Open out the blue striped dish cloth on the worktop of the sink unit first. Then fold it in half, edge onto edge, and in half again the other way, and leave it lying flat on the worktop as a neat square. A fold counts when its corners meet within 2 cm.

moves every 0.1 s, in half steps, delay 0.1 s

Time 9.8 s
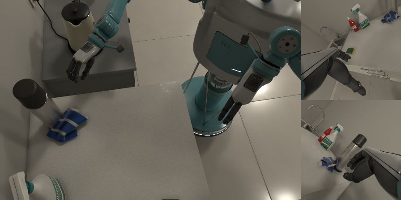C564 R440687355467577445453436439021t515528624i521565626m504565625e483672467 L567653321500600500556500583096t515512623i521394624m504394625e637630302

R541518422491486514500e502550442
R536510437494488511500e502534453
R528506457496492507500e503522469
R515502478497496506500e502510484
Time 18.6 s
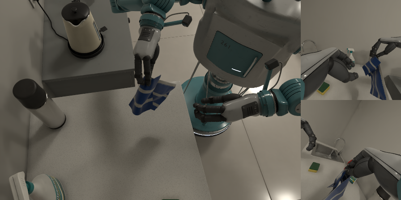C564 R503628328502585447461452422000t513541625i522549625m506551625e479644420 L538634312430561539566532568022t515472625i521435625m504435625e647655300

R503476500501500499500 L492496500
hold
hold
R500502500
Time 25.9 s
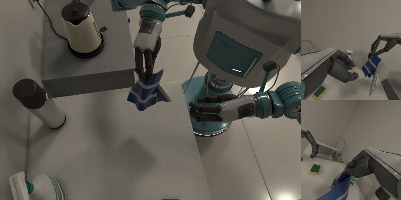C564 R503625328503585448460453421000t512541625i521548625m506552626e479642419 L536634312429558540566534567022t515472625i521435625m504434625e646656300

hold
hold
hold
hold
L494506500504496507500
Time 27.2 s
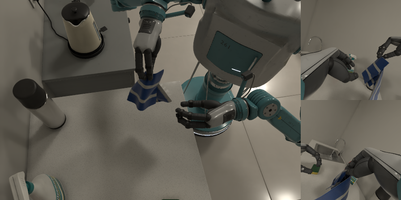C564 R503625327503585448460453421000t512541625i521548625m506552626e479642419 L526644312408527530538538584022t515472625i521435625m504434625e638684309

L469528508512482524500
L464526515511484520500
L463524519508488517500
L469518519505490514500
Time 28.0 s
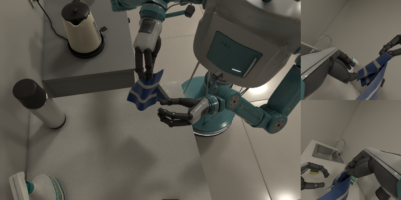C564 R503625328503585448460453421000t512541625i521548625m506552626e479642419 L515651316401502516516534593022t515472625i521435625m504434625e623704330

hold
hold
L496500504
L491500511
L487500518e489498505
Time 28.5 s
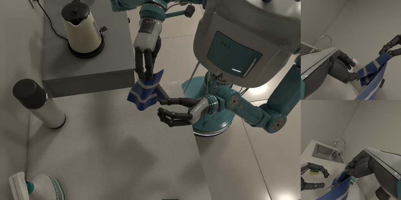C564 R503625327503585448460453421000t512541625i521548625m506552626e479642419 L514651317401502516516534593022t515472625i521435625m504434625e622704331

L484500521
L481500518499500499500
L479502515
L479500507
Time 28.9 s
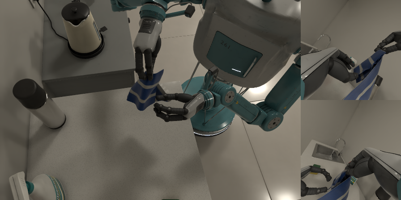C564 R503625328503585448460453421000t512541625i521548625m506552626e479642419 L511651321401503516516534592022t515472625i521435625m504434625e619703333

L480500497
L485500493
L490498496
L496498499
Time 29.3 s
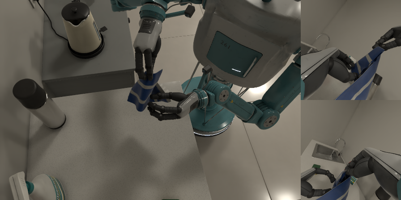C564 R503625327503585448460453421000t512541625i521548625m506552626e479642419 L507651320401503516517535592022t515472625i521435625m504434625e616702334

hold
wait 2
L501500501
L503502503
L507502504
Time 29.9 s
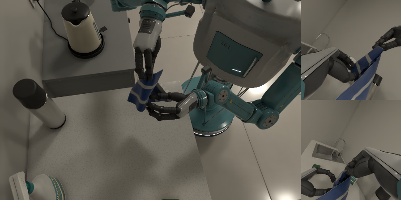C564 R503625328503585448460453421000t512541625i521548625m506552626e479642419 L507651321401503516516534592022t515472625i521435625m504434625e616702334

L510500507
L510500507503500500500
L510500507
L508500506
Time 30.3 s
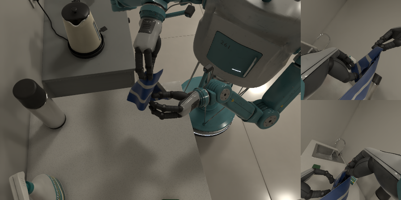C564 R503625328503585448460453421000t512541625i521548625m506552626e479642419 L509651322401503516516533593022t515472625i521435625m504434625e617703335

L510502504
L508500503
L506500503
hold
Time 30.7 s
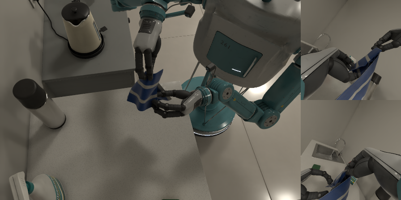C564 R503625328503585448460453421000t512541625i521548625m506552626e479642419 L511651323401503516516533593022t515472625i521435625m504434625e618704335

hold
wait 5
L499500499
L496500499
L493500498
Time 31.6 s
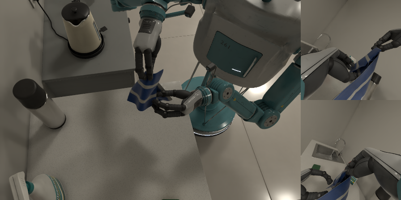C564 R503625328503585448460453421000t512541625i521548625m506552626e479642419 L511651323401503516516533593022t515472625i521435625m504434625e618704335

L492500497497502500500
L490500496
L490502493
L492500494
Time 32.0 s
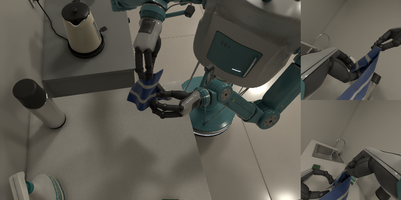C564 R503625327503585448460453421000t512541625i521548625m506552626e479642419 L509651322402503517517535592022t515472625i521435625m504434625e617703334

L492498494
L494500494
L496500496
hold
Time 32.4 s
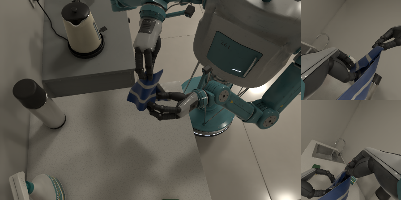C564 R503625328503585448460453421000t512541625i521548625m506552626e479642419 L507651321402503517517534592022t515472625i521435625m504434625e616703334

hold
hold
L499502499t500494500i500505500m500505500
L499504499
L500504497t500494500i500506500m500505500
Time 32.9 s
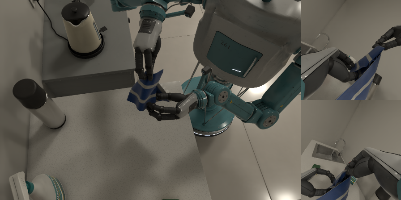C564 R503625328503585448460453421000t512541625i521548625m506552626e479642419 L507651321402503517517534592014t515468625i521439626m504438625e616703334

L500504497t500495500i500506500m500505500
Lt500495500i500506500m500505500
Lt500495500i500506500m500505500
Lt500495500i500506500m500505500
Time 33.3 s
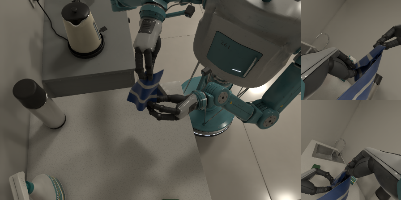C564 R503625328503585448460453421000t512541625i521548625m506552626e479642419 L507652320402503517517534592002t515462625i521446626m504444625e617703334

Lt500494500i500506499m500505500
Lt500493499i500507498m500505500
Lt500492499m500505500
Lt500496499i499504499
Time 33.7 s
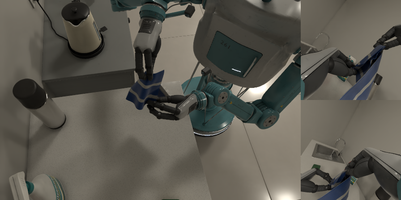C564 R503625328503585448460453421000t512541625i521548625m506552626e479642419 L507652320402503517517534592000t515460626i522447626m504449626e617703334

Lt502481493i498514495m501505497
Lt504466484i497524489m501510494
Lt507455474i496530483m501513491
Lt507457475m501513492
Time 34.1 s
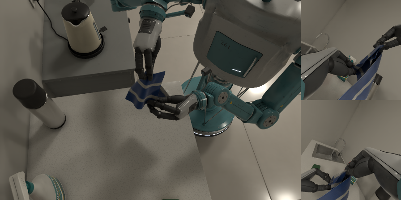C564 R503625328503585448460453421000t512541625i521548625m506552626e479642419 L507652320402503517517534592000t513458625i521449626m504451625e617703334

Li496529484
hold
hold
hold
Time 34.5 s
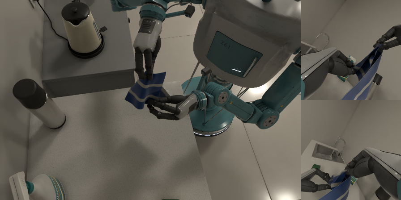C564 R503625328503585448460453421000t512541625i521548625m506552626e479642419 L507652320402503517517535592000t512457624i522451625m504450626e617703334

hold
hold
hold
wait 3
R499502501499498496500 L504490496499500493500e505484476
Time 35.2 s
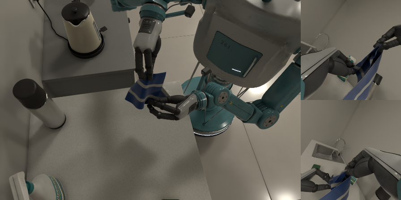C564 R503625328503585448460453421000t512541625i521548625m506552626e479642419 L507652320402503517517534592000t512457624i522451625m504450626e617703334

R497504503499496493500 L511480492496498484500e506466455
R496510504497494489500 L519470488491498476500
R494512506496492484500 L524464485489498469500
R491514506496490482500 L527460485488500464500
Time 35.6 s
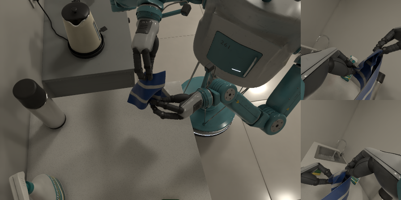C564 R503626328512583446460455420000t512541625i521548625m506552626e478645421 L510647318403520515522536591000t512457624i522451625m504450625e618693323

R491512506495490483500t508540477m499485492 L526460486487500463500e510410432
R494512506495492483500t506530485i498484491m499491495 L526460486488498464500t509460477e507404441
R494512506496492482500t504507496i499503499m498504498 L526458486488498464500
R493510507496490482500t503490500i500516502m499513500 L523458489488498464500
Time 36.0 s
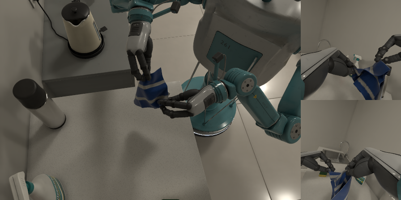C564 R502629330528578445460457419000t512541624i521551625m504554624e477651426 L517638314413548510532538587000t512456624i522450625m504450625e619674311

R493510507495490483500t504487500i501518501m499513500 L517458492487498463500
R494508508493492484500t504485501i500515500m500510501 L513462496485498464500
R493506510493492484500t501493500i500505499m500503500 L510464502484498466500
R493506513495492486500t500499500 L506466503484498466500
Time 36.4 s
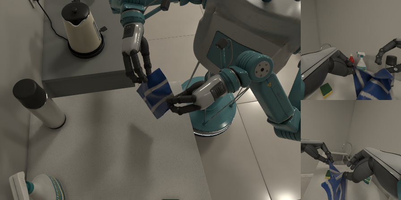C564 R501630331539573443460458419024t516527624i521567625m504566625e476655430 L520632313426567504539538584000t512456624i522451625m504450625e616657308

R493506513496492484500t499501500i500498500 L504466504482498467500t509460477
R494510514495492483500 L503468506484498469500e481424510
R494518517493492481500e498522535 L503472506485498470500e488420511
R491544528493488479500 L503476506486498474500e493426513
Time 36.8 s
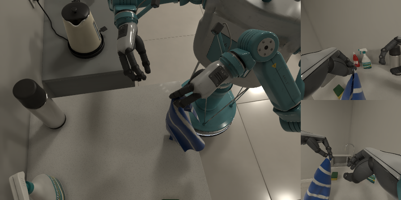C564 R500632334551565443460460418022t515528624i521565625m504566625e476660436 L521626314444583494547538580000t512455624i522450625m504450625e612641310

R489566538492484474500 L503480506489498480500e496444513
R489580541493484473500 L501486504490496484500e496456513
R491584542495484472500 L499490504490496484500e494462514
R491586542495484472500 L499492504490496484500e491462517
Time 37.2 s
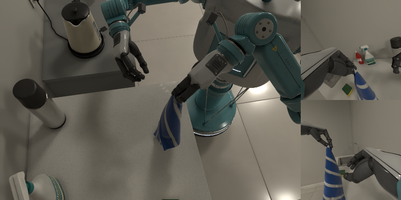C564 R499647343568550447462463415022t515528624i521565625m504565625e479670451 L522623314456589486550538578000t512455624i522450625m504450625e611630313

R491584539493484473500 L499492504490498487500e495466515
R492568532495486480500 L499494501492498489500
R497550523496490484500 L500496500494498491500
R498526513499494490500 L501496501
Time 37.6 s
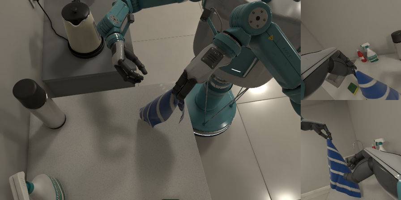C564 R497661350580536452464465414022t515528624i521565625m504565625e484681458 L522622315464591479552538577000t512455624i522450626m504450625e609625315

hold
hold
hold
hold
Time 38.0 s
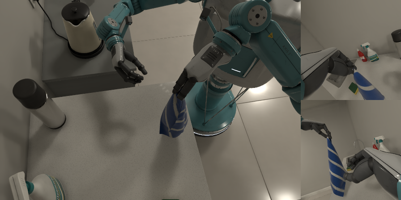C564 R498662351581535453464466413022t515528624i521565625m504565625e485682459 L522622315464591479552538577000t512455624i522450626m504450625e609624316

hold
hold
hold
hold
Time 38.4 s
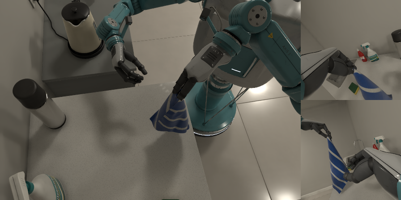C564 R498662351581535453464466413022t515528624i521565625m504565625e485682458 L522622315464591479552538577000t512455624i522450626m504450625e609625315

hold
hold
hold
hold
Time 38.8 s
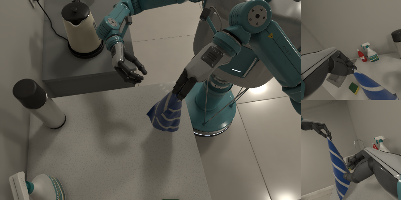C564 R498662351581535453464466413022t515528624i521565625m504565625e485682458 L522622315464591479552538577000t512455624i522450626m504450625e609625315

hold
hold
hold
hold
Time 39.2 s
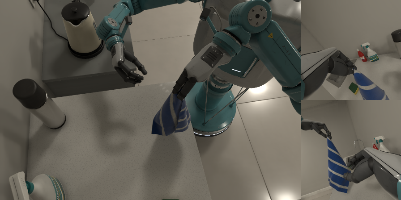C564 R498662351581535453464466413022t515528624i521565625m504565625e485682458 L522622315464591479552538577000t512455624i522450626m504450625e609625316

hold
hold
hold
hold
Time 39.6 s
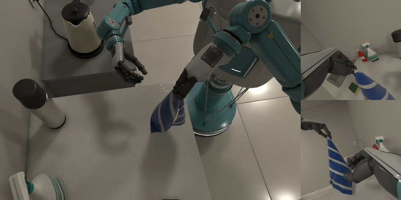C564 R498662351581535453464466413022t515528624i521565625m504565625e485682458 L522622315464591479552538577000t512455624i522450626m504450625e609625316

hold
hold
hold
hold
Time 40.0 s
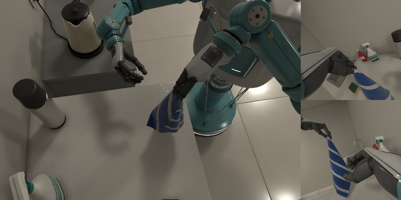C564 R498662351581535453464466413022t515528624i521565625m504565625e485682458 L522622315464591479552538577000t512455624i522450626m504450625e609625316

hold
hold
hold
hold
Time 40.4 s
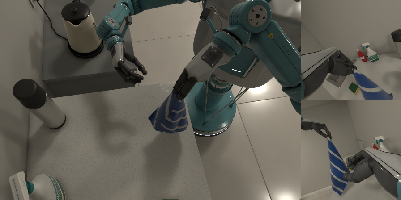C564 R498662351581535453464466413022t515528624i521565625m504565625e485682458 L522622315464591479552538577000t512455624i522450626m504450625e609625316

hold
hold
hold
hold
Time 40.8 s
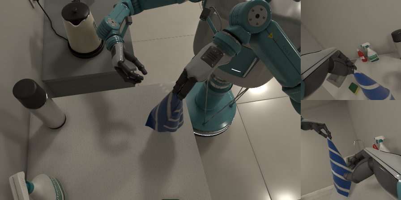C564 R498662351581535453464466413022t515528624i521565625m504565625e485682458 L522622315464591479552538577000t512455624i522450626m504450625e609625316

hold
hold
hold
hold
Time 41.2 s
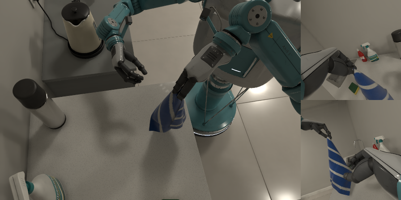C564 R498662351581535453464466413022t515528624i521565625m504565625e485682458 L522622315464591479552538577000t512455624i522450626m504450625e609625316

hold
hold
hold
hold
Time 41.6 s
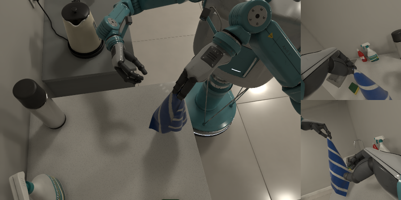C564 R498662351581535453464466413022t515528624i521565625m504565625e485682458 L522622315464591479552538577000t512455624i522450626m504450625e609625316

hold
hold
hold
hold
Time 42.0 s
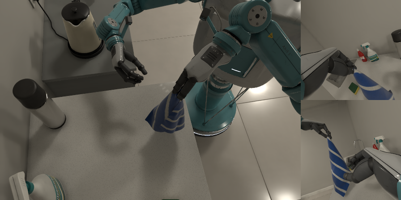C564 R498662351581535453464466413022t515528624i521565625m504565625e485682458 L522622315464591479552538577000t512455624i522450626m504450625e609625316

hold
hold
hold
hold
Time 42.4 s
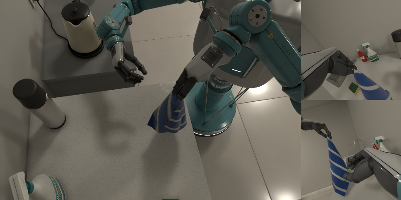C564 R498662351581535453464466413022t515528624i521565625m504565625e485682458 L522622315464591479552538577000t512455624i522450626m504450625e609625316

hold
hold
hold
hold
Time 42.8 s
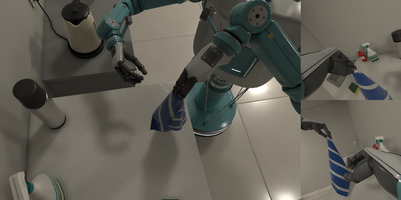C564 R498662351581535453464466413022t515528624i521565625m504565625e485682458 L522622315464591479552538577000t512455624i522450626m504450625e609625316

hold
hold
hold
L499500499494502494500
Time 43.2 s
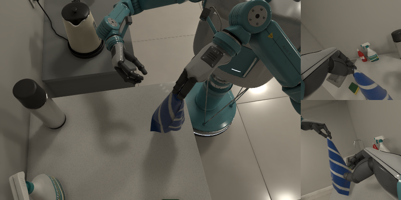C564 R498662351581535453464466413022t515528624i521565625m504565625e485682458 L522622315464591479552538577000t512455624i522450626m504450625e609625316

L499500499490506487500
L497498500483512480500
L497498500479516476500
L497500500476516473500
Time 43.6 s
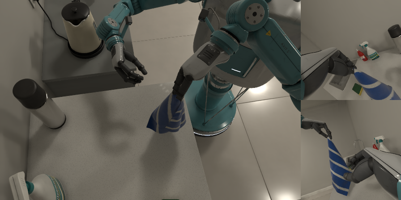C564 R498662351581535453464466413022t515528624i521565625m504565625e485682458 L522621314475592471563538568000t512455624i522450626m504450625e608622317

L497500500476516473500
L497498500476516473500
L497500500476516473500
L497500500476518473500
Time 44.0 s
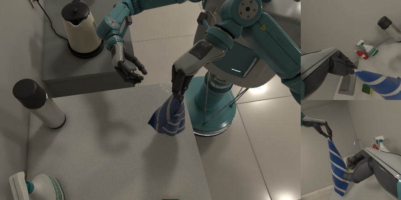C564 R498662351581535453464466413022t515528624i521565625m504565625e485682458 L522621314489590457577535553000t512455624i522450626m504450625e607618320

L497502497478516474500
L499500499478516474500
L497500500476516473500e497482514
L497502500476516473500
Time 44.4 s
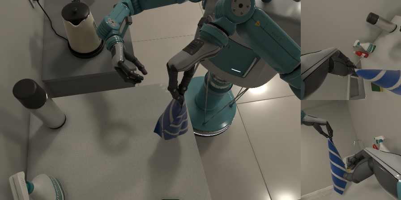C564 R498662351581535453464466413022t515528624i521565625m504565625e485682458 L522621313500582443589526538000t512454624i522450626m504450625e606616323

L499502499476516473500
L499504499476516473500
L499502499476518473500e501484510
L499502501478518474500e508474511
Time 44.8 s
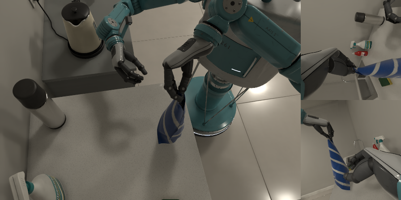C564 R498662351581535453464466413022t515528624i521565625m504565625e485682458 L522622312508570429597512523000t512454624i522450626m504450625e605613325

L500502500478516474500e510468516
L499502499476516473500e505472517
L499502499476516473500
L501502499478516474500
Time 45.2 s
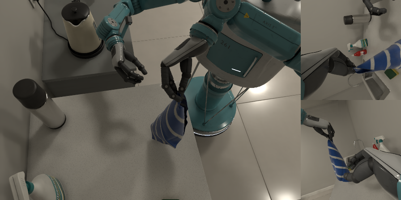C564 R498662351581535453464466413022t515528624i521565625m504565625e485682458 L522621311511555417599495510000t512454624i522450626m503449625e606608328

L501504499478516474500
L500504497476516473500
L500504497476516473500
L501504499478516471500
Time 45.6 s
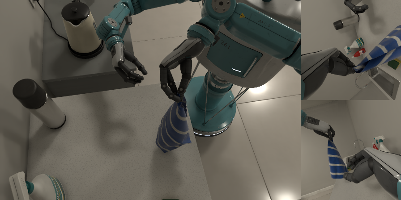C564 R498662351581535453464466413022t515528624i521565625m504565625e485682458 L522622310510537408597477501000t512454624i522450626m503449625e606607329

L503502497478516471500
L501504499476516473500
L500502497476516473500
L501502496476516473500
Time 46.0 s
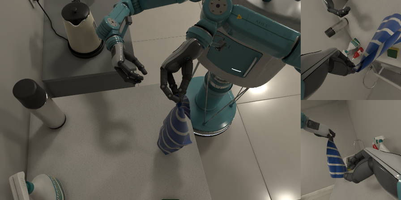C564 R498662351581535453464466413022t515528624i521565625m504565625e485682458 L522621310504519402590457495000t513454624i522450626m503449625e606606329

L501504496478516474500
L503504497478516474500
L503504497478516474500
L503502497482514478500
